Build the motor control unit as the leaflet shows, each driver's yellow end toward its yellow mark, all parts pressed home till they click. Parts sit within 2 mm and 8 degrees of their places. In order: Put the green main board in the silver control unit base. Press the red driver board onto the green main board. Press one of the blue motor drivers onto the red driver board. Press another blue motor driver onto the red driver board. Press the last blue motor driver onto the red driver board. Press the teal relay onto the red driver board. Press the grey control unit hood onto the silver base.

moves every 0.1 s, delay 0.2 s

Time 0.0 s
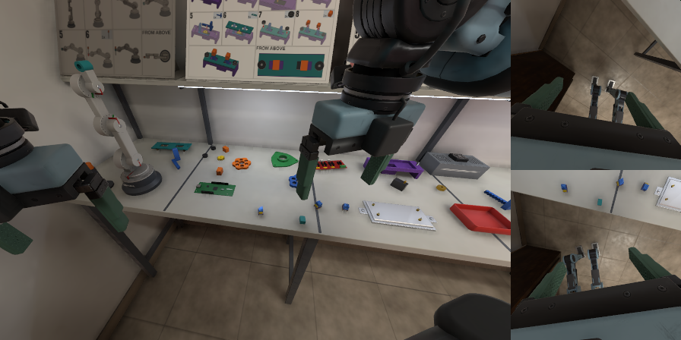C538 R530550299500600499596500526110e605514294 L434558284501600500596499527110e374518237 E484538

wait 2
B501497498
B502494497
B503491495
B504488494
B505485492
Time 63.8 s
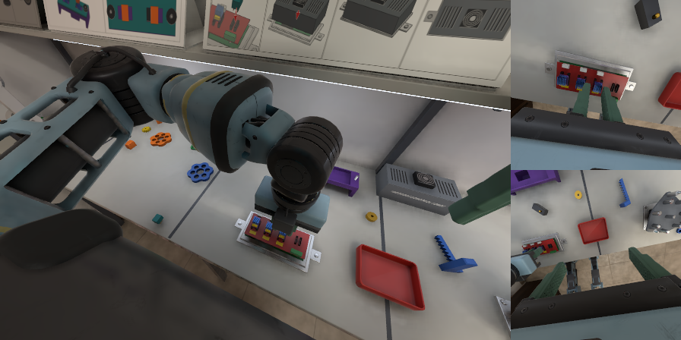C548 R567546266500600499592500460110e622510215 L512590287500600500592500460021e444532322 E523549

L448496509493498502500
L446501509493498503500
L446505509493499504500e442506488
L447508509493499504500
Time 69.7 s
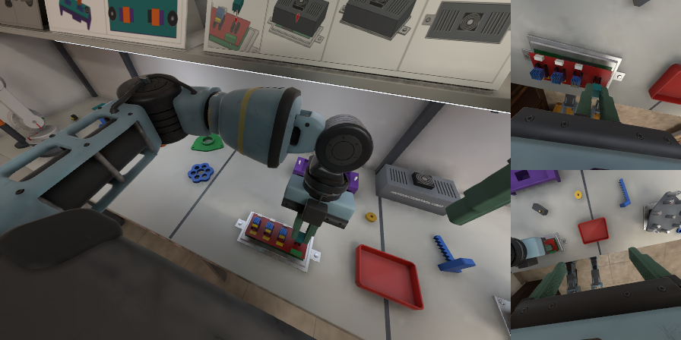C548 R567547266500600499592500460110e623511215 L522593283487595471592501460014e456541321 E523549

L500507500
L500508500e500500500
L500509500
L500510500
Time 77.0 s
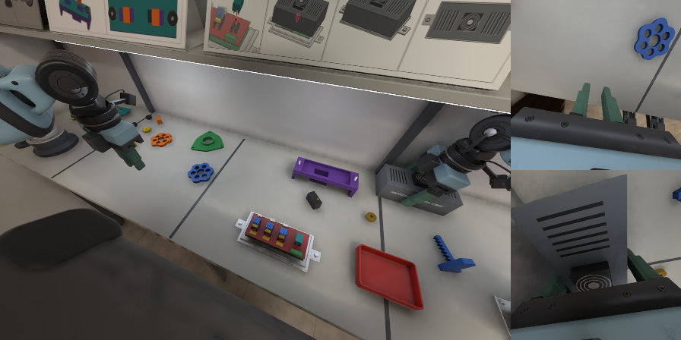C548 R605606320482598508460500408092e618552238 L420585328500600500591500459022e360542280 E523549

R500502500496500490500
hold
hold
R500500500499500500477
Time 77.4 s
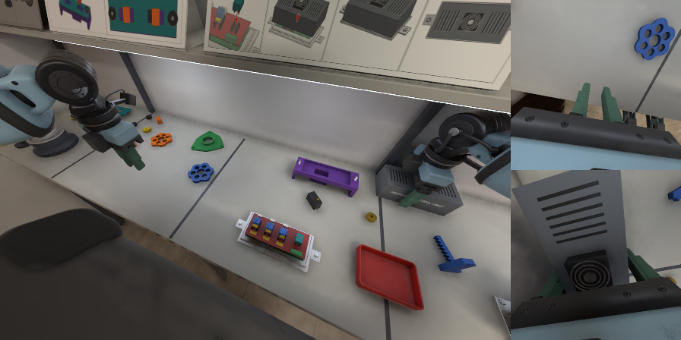C548 R605608320500600500460500408092e614549243 L420585327500600500591500459022e360542280 E523549

R500500500
R500500500500500500500
hold
R500500500
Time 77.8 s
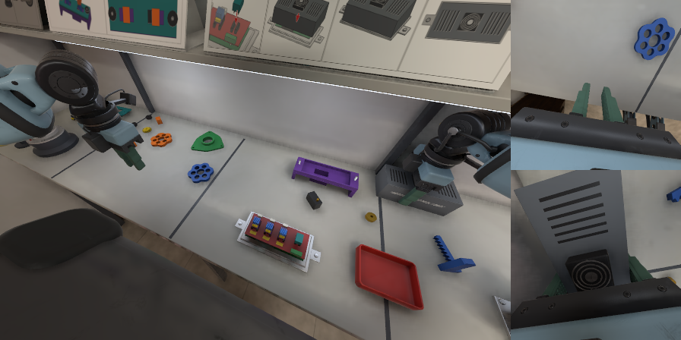C548 R605608320500600500460500408080e614549244 L420585327500600500591500459022e360542280 E523549

hold
hold
R497495496504500499500
R492490491508500497500
R488489485511500495500
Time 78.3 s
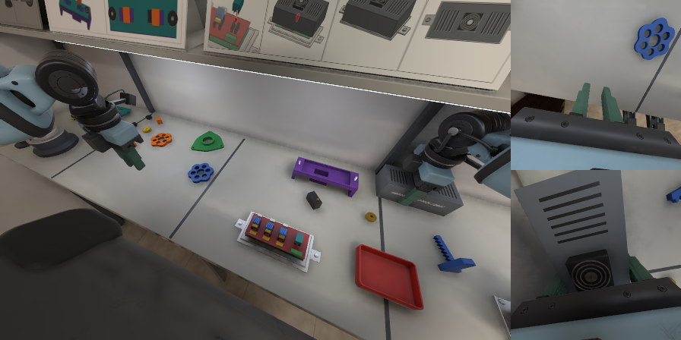C548 R605607320500600500460500408080e614549244 L420585327500600500591500459022e360542280 E523549

R483490481514499494500
R479489479514499495500
R476486479513499496500
R472483479512499496500e509492482
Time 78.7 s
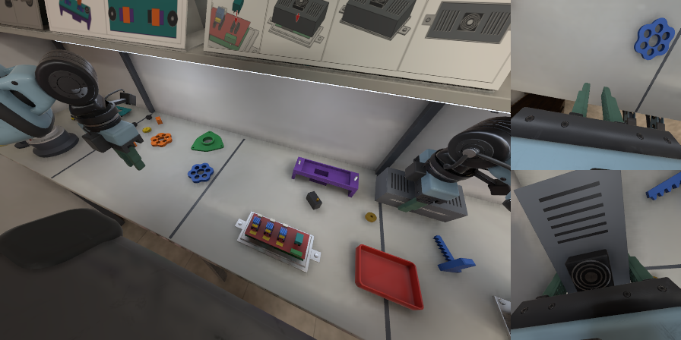C548 R599603313508598519461521410080e622548233 L420585328500600500591500459022e360542280 E523549

R467481478510500497500
R462480478506500499500
R456480480
R450482483497499501500
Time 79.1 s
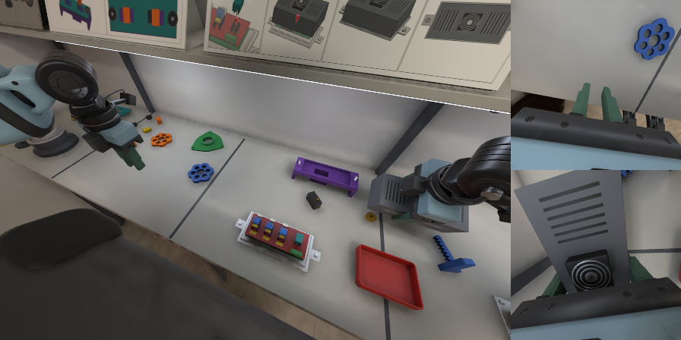C548 R585595304513593535463538415080e626545224 L420585328500600500591500459022e360542280 E523549

R445485485494500503500
R442487488492500504500e475489540
R442489490490500504500e470487542
R441490491489500504500
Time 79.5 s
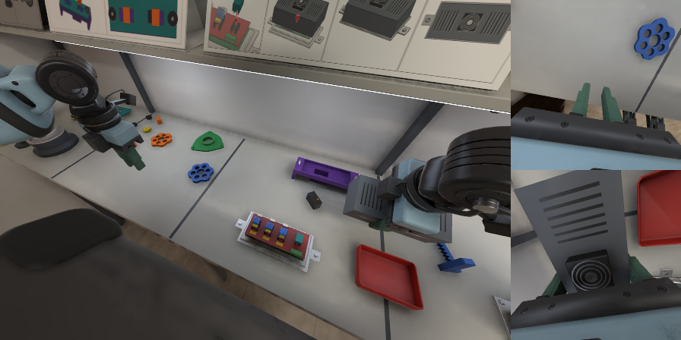C548 R563588297510594531462533413080e622542233 L420585328500600500591500459022e360542280 E523549

R440492491490500504500
R441495491490500504500
R441498491490500503500
R443505492491500503500
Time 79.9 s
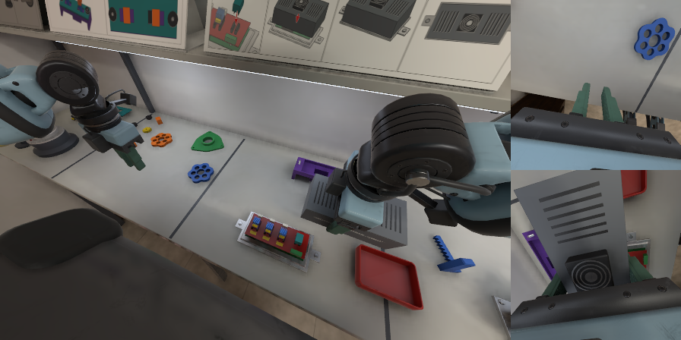C548 R537584293505599516460517410080e607538251 L420585328500600500591500459022e360542280 E523549

R447512493492500503500
R457517494494500502500
R468520496496500501500
R482521498497500501500
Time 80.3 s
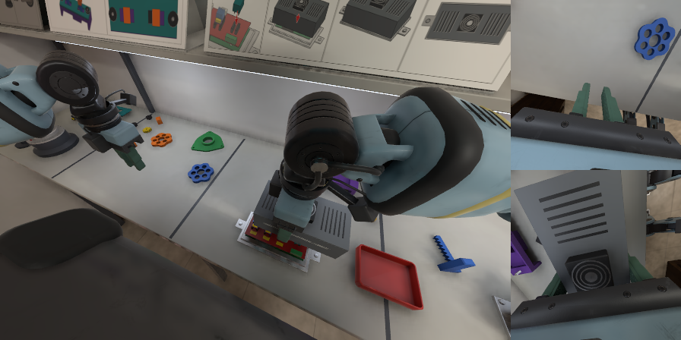C548 R513587289501600503460503408080e588540265 L420585328500600500591500459022e360542280 E523549

R493518500
R499510500
R500503500
hold
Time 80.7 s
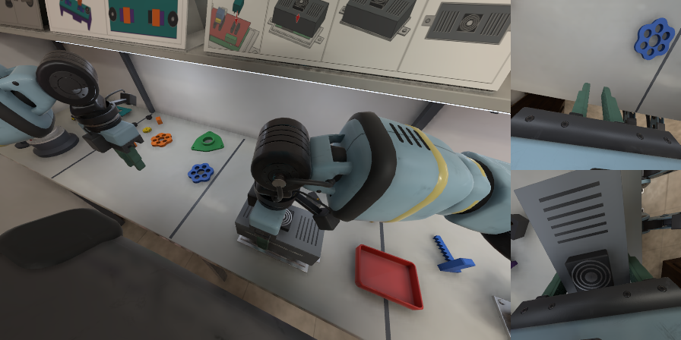C548 R506596289500600499460499408080e581545268 L420585328500600500591500459022e360542280 E523549

hold
R500505500
R500510500
R500513500
R500513500
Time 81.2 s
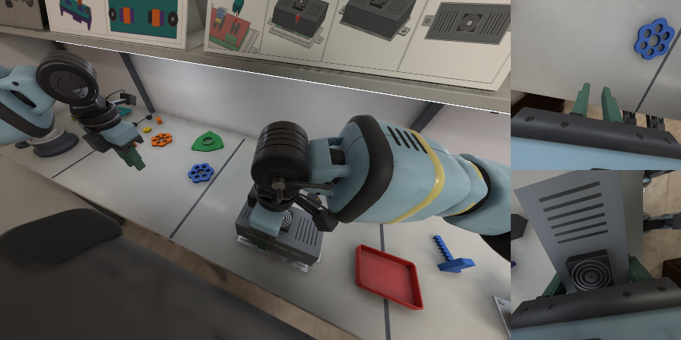C548 R506597289500600500460499408080e581546268 L420585328500600500591500459022e360542280 E523549

R500511500
R500509500
R500507500
R500506500
